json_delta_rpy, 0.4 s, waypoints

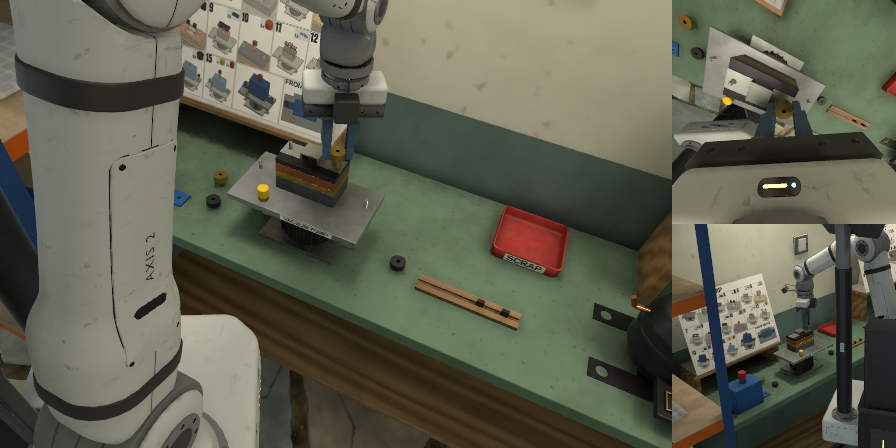R 287 392 193, 0 0 -100, 100 2 0, 23. Base. Camera 206 -188 648, 11 68 -72, 99 -8 8

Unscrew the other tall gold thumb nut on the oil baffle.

{"arm": {"position": {"x": 0.0, "y": 0.1, "z": -0.2}, "rotation": {"roll": 0.0, "pitch": 0.0, "yaw": 35.6}, "grip": 0.17}, "base": {"forward": 0.1, "left": 0.0, "turn_left": 0.0}}
